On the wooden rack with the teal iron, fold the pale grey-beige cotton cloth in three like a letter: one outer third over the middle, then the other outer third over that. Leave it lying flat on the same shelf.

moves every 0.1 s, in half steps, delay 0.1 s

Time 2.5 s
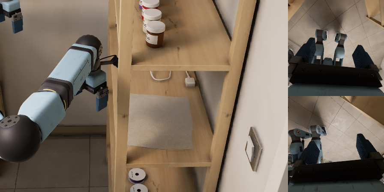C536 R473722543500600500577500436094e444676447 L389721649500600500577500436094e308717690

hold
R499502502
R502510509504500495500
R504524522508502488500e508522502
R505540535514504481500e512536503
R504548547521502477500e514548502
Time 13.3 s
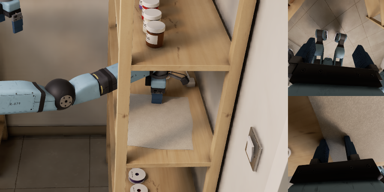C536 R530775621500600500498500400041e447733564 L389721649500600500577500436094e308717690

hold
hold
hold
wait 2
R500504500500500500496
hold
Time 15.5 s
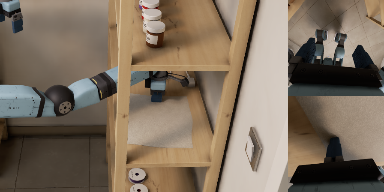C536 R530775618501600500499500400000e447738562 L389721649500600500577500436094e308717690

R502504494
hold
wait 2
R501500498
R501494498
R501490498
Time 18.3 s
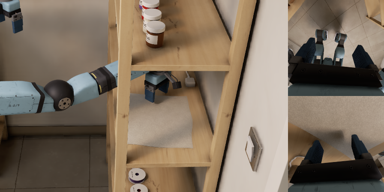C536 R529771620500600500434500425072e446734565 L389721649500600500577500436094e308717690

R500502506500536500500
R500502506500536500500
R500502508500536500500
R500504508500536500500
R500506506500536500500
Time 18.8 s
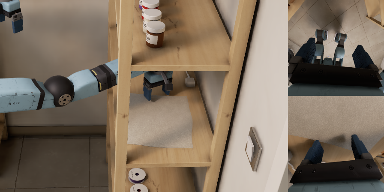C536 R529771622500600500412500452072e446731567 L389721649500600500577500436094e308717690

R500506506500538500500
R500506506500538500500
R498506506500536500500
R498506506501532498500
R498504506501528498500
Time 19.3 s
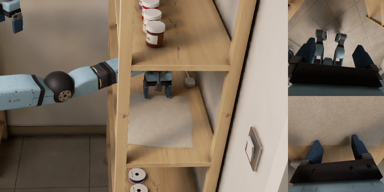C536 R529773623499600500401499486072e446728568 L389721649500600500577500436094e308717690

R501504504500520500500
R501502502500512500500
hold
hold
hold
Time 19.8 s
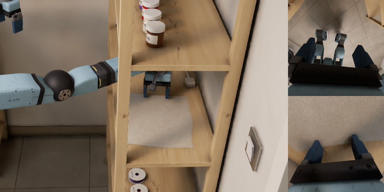C536 R529774624500600500400500503072e446728569 L389721649500600500577500436094e308717690

hold
Re495496509
hold
Re491492516
hold
Re491492516
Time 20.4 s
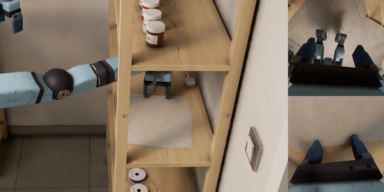C536 R529774624500600500400500503072e445727571 L389721649500600500577500436094e308716690

R500500500e491490518
Re491490516
hold
Re494488513
hold
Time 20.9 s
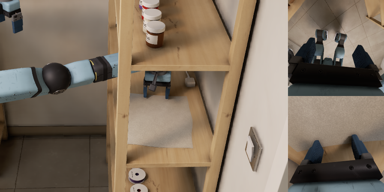C536 R529774624500600500400500503072e443725574 L389721649500600500577500436094e308716690

Re495484511
R500500500e495480511
Re497484510
hold
hold
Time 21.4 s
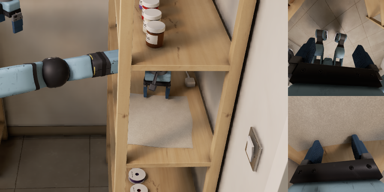C536 R529774624500600500400500503072e441720577 L389721649500600500577500436094e308716690

hold
hold
R500504500
R499508502
R501510502
R502508501
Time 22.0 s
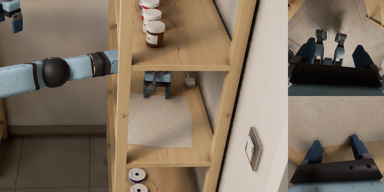C536 R529774625500600500400500503072e441720577 L389721649500600500577500436094e308716690

R500504500
R498504501
R499504502500500500494
R500504500
hold
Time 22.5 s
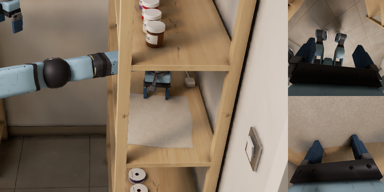C536 R529775625500600500400500503072e443720576 L389721649500600500577500436094e308716690

hold
R500504500500500500496
hold
hold
R500504500500500500495
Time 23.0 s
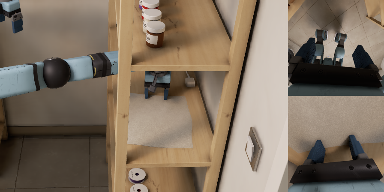C536 R529775625500600500400500503062e442720576 L389721649500600500577500436094e308716690

hold
hold
R500504500500500500496
hold
hold
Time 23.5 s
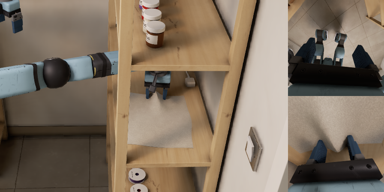C536 R529775625500600500400500503053e442721576 L389721649500600500577500436094e308716690

R500504500500500500495
hold
hold
R502504501500500500496
hold
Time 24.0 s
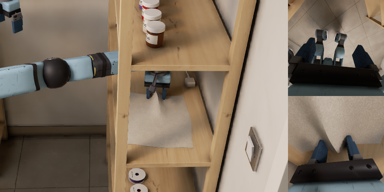C536 R529775625500600500400500503048e442721576 L389721649500600500577500436094e308716690

hold
hold
R499504502500500500495
hold
hold
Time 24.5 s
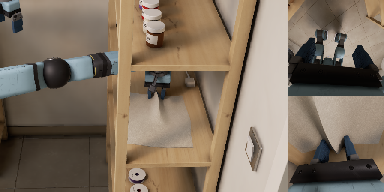C536 R529775625500600500400500503039e443720576 L389721649500600500577500436094e308716690

hold
R500504500500500500496
hold
hold
hold
R500504500500500500495
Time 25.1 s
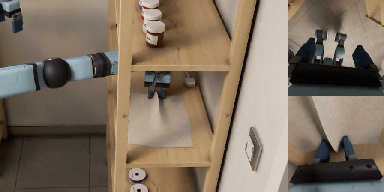C536 R529775625500600500400500503036e442720576 L389721649500600500577500436094e308716690

hold
hold
hold
R500504500500500500495
hold
hold
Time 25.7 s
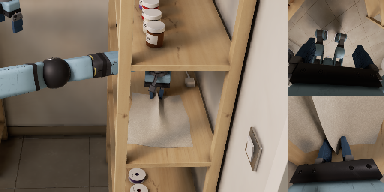C536 R529775625500600500400500503026e442721576 L389721649500600500577500436094e308716690

hold
hold
hold
R500504500500500500510
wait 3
R499504502500500500511
hold
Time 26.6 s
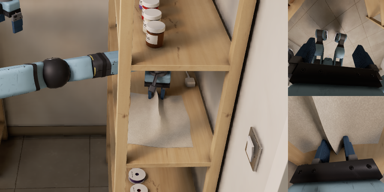C536 R529775625500600500400500503036e442721576 L389721649500600500577500436094e308716690

R500504500
hold
R500504500500500500511
hold
hold
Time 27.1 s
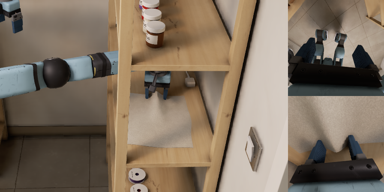C536 R529775625500600500400500503057e442721576 L389721649500600500577500436094e308716690

hold
R500504500500500500512
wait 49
R500504500500500500512
hold
hold
hold
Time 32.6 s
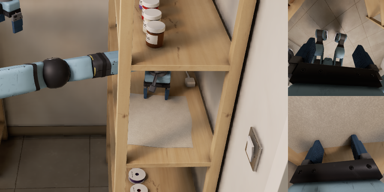C536 R529775625500600500400500503078e442721576 L389721649500600500577500436094e308716690

hold
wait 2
R496504501500498500500
R491504502500494500500
R489504501500492500500
R488504499500492500500
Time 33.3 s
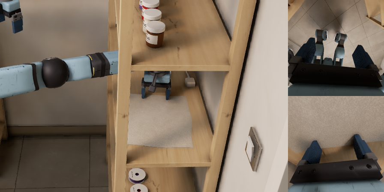C536 R528775625500600500400500501081e440722578 L389721649500600500577500436094e308716690

R486504498500492500500
R486504498500494500500
R488504499500494500500
R490504499498494499500e483502516
R494502498e489500511
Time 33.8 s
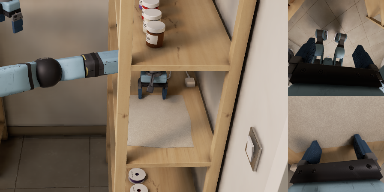C536 R525775624500600501400500494081e434726584 L389721649500600500577500436094e308716690

R496498501500498500500
R498492501
R500492500500496500500
R503496497500492500500
R503498497500482500500
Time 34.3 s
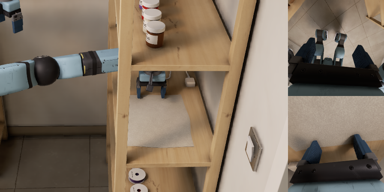C536 R524774625500600500400500491081e432725586 L389721649500600500577500436094e308717690

R505498497500474500500
R505496497500468500500
R505496495500466500500
R505496495500464500500
R505498495500462500500
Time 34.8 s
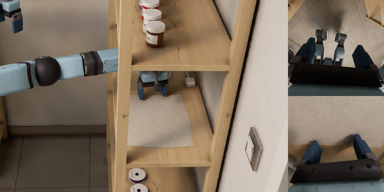C536 R525773623500600500406500466081e433725584 L389721649500600500577500436094e308717690

R505498495500462500500
R505496495500464500500
R505496495500464500500
R505498495500464500500
R505500495500464500500
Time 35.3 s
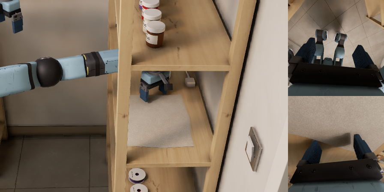C536 R527772622500600500424500435081e435725583 L389721649500600500577500436094e308717690

R505500497500464500500
R505498497500464500500
R505498495500464500500
R506500493500462500500e505494497
R506502493500462500500
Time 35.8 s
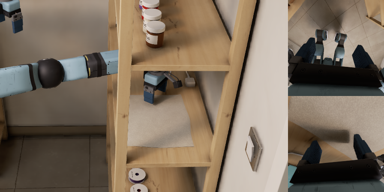C536 R528772621500600500451500413081e436725581 L389721649500600500577500436094e308717690

R505500495500464500500
R505502497500464500500
R505502497500464500500
R505502495500464500500
R505502495500468500500
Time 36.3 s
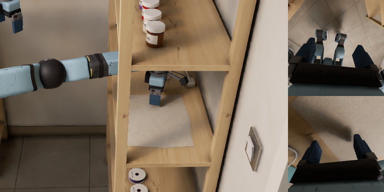C536 R530773620500600500485500401081e438724580 L389721649500600500577500436094e308717690

R505504497500472500500
R505502497500480500500
R502500499500488500500
R500500500
hold
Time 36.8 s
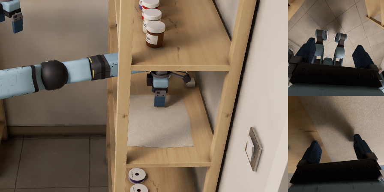C536 R531773619500600500508500400081e440724578 L389721649500600500577500436094e308717690

hold
R500504500498500499500
R501508498496500499500
R501510498496500501500
R501508498496500501500
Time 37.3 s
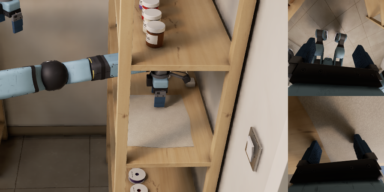C536 R531774619500600498509498400081e440724578 L389721649500600500577500436094e308717690

R501506496
R501504496
R501504496
R502502494
R502504492
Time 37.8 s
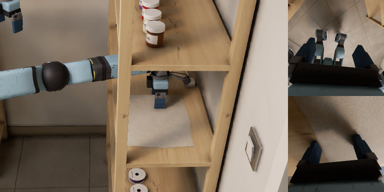C536 R531775618500600497509497400081e441724576 L389721649500600500577500436094e308717690

R500504492
R501504490
R500502492
R500502494498500499500
hold
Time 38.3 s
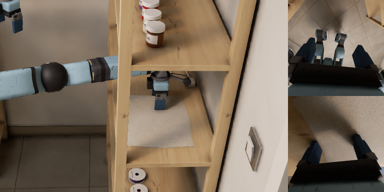C536 R531775616500600497509497400082e440726577 L389721649500600500577500436094e308717690

hold
R501500498
R501498498496500499500
R501494498
R501492498
R501490496498500501500
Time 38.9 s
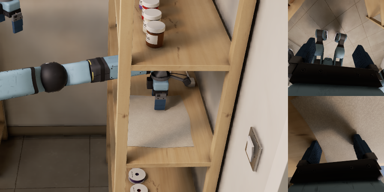C536 R531775616501600495508495400081e439726578 L389721649500600500577500436094e308717690

R501490496496500501500
R501490496
R499490496498500499500
R500490494498500499500
R502492492
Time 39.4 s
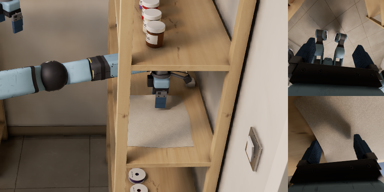C536 R532772614501600493508493401081e439725578 L389721649500600500577500436094e308717690

hold
hold
hold
R499494498494500500500
R497490495492500500500
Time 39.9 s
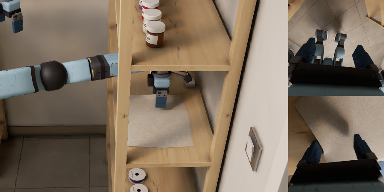C536 R532771613501600493508493401081e439725578 L389721649500600500577500436094e308717690

R500490494492500500500
R500492494490500499500
R500492492492500498500
R500494492494500498500
R500496492494500500500
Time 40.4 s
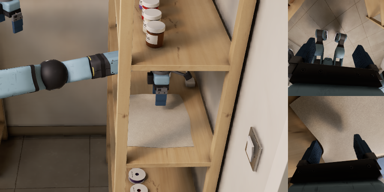C536 R532769612502599485508484402081e439724578 L389721649500600500577500436094e308717690

R501500490494500500500
R502502492
R501504496
R501506496502500501500
R501510498504500501500
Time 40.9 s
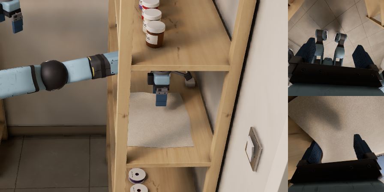C536 R532768610502598481508481402081e440724578 L389721649500600500577500436094e308717690

R501510498504500499500
R501510498504500499500
R500510500506500502500
R500508500
R500504500502500501500
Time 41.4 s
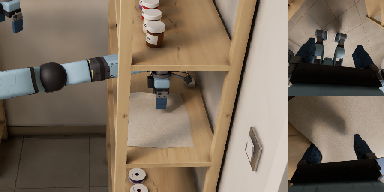C536 R532771609501599485508485401081e439726578 L389721649500600500577500436094e308717690

R500502500
hold
hold
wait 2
R500500506502500499492
R499500510504500499482
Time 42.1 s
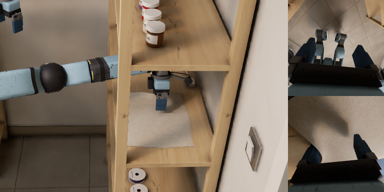C536 R532772609501599486508486401081e439727578 L389721649500600500577500436094e308717690

R499502512
R499504510504500501473
R499502510504500501500
R499502510504500501490
R499502512504500499500
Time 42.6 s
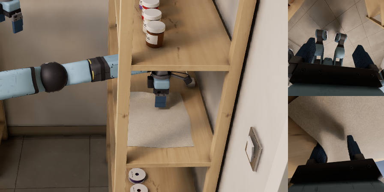C536 R532772612501599490508490401044e439726578 L389721649500600500577500436094e308717690

R499502512506500500490
R499502510
R499502510504500501490
R499502510504500501500
R499502510504500499491
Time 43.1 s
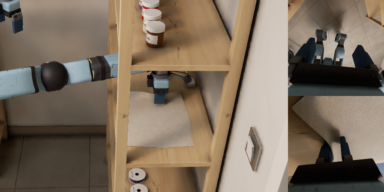C536 R531773615500600494508494401023e440725577 L389721649500600500577500436094e308717690

R499502510506500500500
R497502510504500501494
R498502508504500501500
R500502506504500501495
R500500506
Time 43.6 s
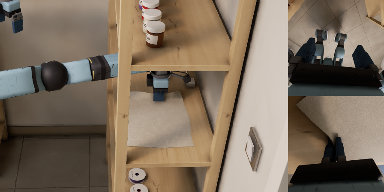C536 R531773618500600498508498400002e440725578 L389721649500600500577500436094e308717690

R498500506502500499500
R499500504
hold
hold
hold
R500498500502500501500
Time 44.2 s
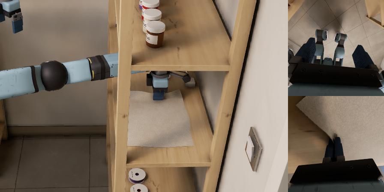C536 R531773619501600500508500400002e440725578 L389721649500600500577500436094e308717690

R501494498504500501500
R501486498506500502500e493494511
R501480496510500501500e488494515
R500474492514500502500
R499472487516500502500
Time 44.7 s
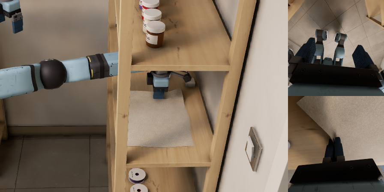C536 R531771618500600505508505400002e438724580 L389721649500600500577500436094e308717690

R498472485520500501500
R501474482522500502500
R502476478524500503500
R504480472526500503500
R505486468529500502500
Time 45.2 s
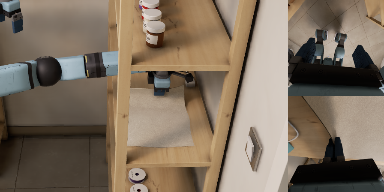C536 R531763614498597524508524403002e434724584 L389721649500600500577500436094e308717690

R505492468531500502500
R505496466528500504500
R506500464528500504500
R506504462526500503500
R504508464522500502500
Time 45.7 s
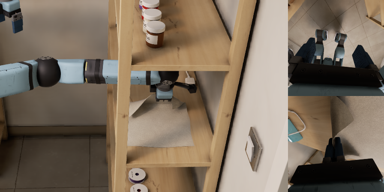C536 R532761604496587550507550414002e434725583 L389721649500600500577500436094e308717690

R503510468520500501500
R502514469520500501500
R504518472518500501500
R504522472516500500500
R503524476516500502500
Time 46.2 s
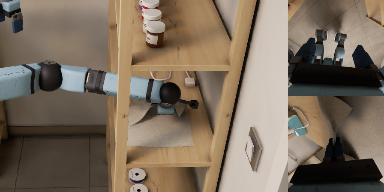C536 R533764595495575566506566425002e437727580 L389721649500600500577500436094e308717690

R501522480516500502500e512504485
R501518482512500501500e509502488
R500514485510500501500e507504489
R500512492e506506493
R501508496504500501500
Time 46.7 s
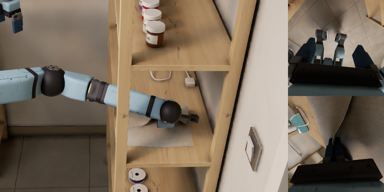C536 R534770590494566575505575435002e439729576 L389721649500600500577500436094e308716690

hold
hold
hold
hold
hold
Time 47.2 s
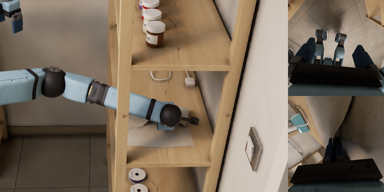C536 R534771589493565576505576436002e440729576 L389721649500600500577500436094e308717690

hold
R499498502
R499496504498500499500
R500492506496500499500
R499490510496500499500
R498492516496500499500
R499492518496500499500
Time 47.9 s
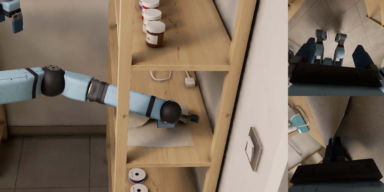C536 R534770591494566575506575434002e439729577 L389721649500600500577500436094e308717690

R498494522496500501500
R497498524
R498502522
R499506518
R499510512504500499500
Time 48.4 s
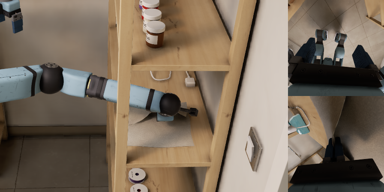C536 R533769597494569573506573432002e438728579 L389721649500600500577500436094e308717690

R498512508506500500500
R499512504506500502500
R501508502
hold
R500500500
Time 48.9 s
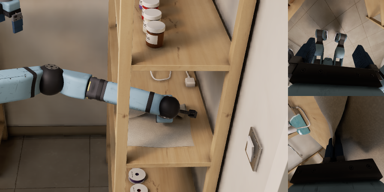C536 R533771599493566575505575434002e438729578 L389721649500600500577500436094e308717690

hold
hold
hold
hold
R499496502501500498515
R499494504501500498516
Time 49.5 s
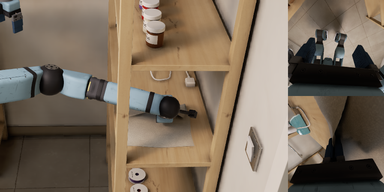C536 R533771599494566575505575434002e438729578 L389721649500600500577500436094e308717690

R498494506
R500494506
R499494502
R500496494
R499496487498500501500
